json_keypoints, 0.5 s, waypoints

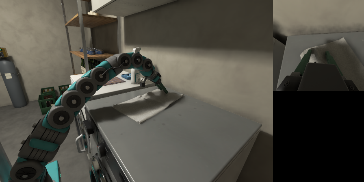R 811 -7 866, 66 -11 -74, -17 -98 -1, 50. Camera 233 -537 1155, 53 77 -37, 83 -56 2
{"arm": {"points": [731.7, 5.3, 955.1, 817.3, 26.8, 866.7, 805.3, -41.7, 865.7]}}

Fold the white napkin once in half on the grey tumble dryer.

{"arm": {"points": [732.1, 5.5, 954.7, 817.8, 26.9, 866.3, 805.7, -41.7, 865.4]}}
